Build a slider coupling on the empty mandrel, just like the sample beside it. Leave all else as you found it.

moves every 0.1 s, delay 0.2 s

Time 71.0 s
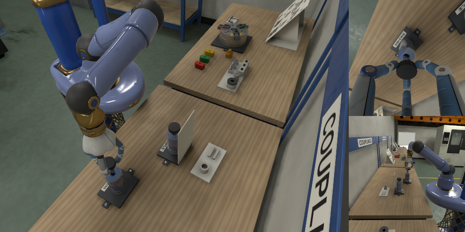C549 R445651333503599486594493468038t500470647i525514646m480512646e476575415

R500505500
R500504500
R500504500
R500504500
R499504500
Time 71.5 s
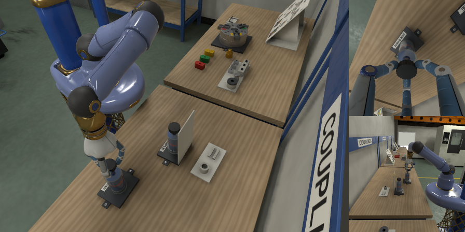C549 R445654333503599486594493468038t500470647i526514646m480511646e476576414

R499504500
R500505500
R500505501
R500504501
R500503500
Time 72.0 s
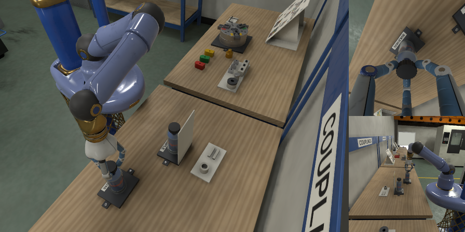C549 R445656333503599486594493468038t500470647i526514646m480511646e476577414

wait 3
Rt500505498i496496498m503496498
Rt500501500i499500500m501500500
R500499500t500499500i501501500m499501500
R500497500t500499500i502501500m499501500
R500491500t500498500i502501500m498501500
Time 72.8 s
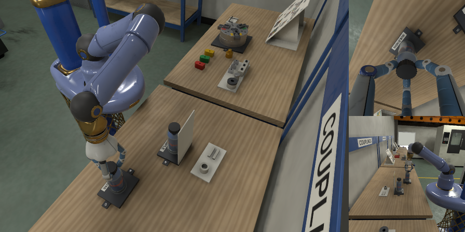C549 R445658333503599486594493468040t500469647i526514647m479512646e476578413

R500483501499500500500t500497500i502501500m497501500e500497505
R499472504496500500500t500492500i507504500m489506500
R498464509493499499500t500488500i511507500m485509500
R496462518489499498500t500484499i515509500m482511500
R494464526488499497500i511507500m486508500e497477547
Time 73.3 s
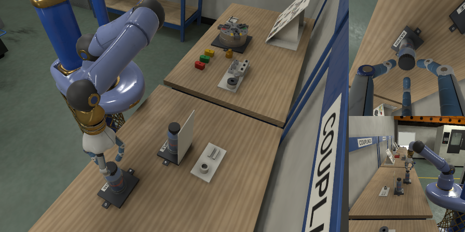C549 R445648334503598481594491468052t500463647i531517647m473515646e476575417

R494472529489498498500e497484546
R495481527491499499500t500498500e498490542
R496487522494500499500e499495531
R497492516497500499500
R498497508
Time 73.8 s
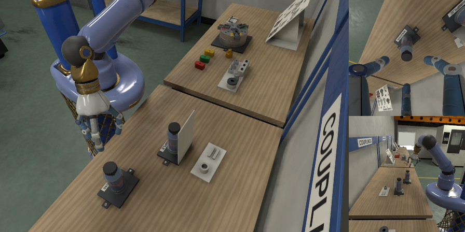C549 R442633346508593463594482473084t500449646i543525647m457525646e474564440

hold
hold
hold
hold
hold
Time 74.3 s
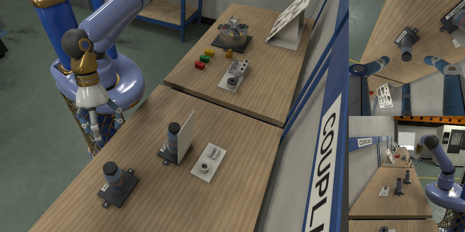C549 R441631350508592461594480473084t500449646i543525647m457525646e474564446

hold
hold
hold
hold
hold
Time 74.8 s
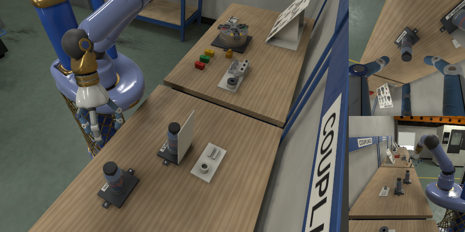C549 R441631350508592461594480473084t500449646i543525647m457525646e474564446

hold
hold
hold
hold
hold
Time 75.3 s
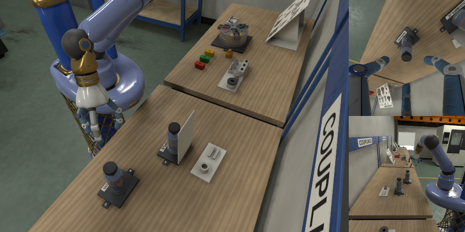C549 R441631350508592461594480473084t500449646i543525647m457525646e474564446

done
